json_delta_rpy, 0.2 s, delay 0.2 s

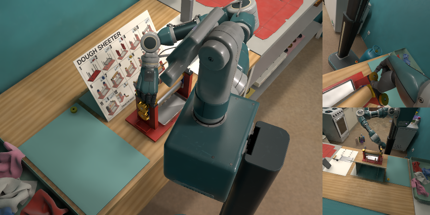R 320 -266 195, 0 0 -100, -32 95 0, 13, tips 13 27 125, 16 65 126, 6 45 69, -10 41 62, -22 41 56. Base. Camera -39 460 1220, 25 -55 -80, -91 -41 0

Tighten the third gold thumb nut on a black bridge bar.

{"arm": {"grip": 0.21, "thumb": {"thumb_x": -2.4, "thumb_y": -2.9, "thumb_z": 0.5}, "index": {"index_x": 2.8, "index_y": 2.5, "index_z": 0.6}}}
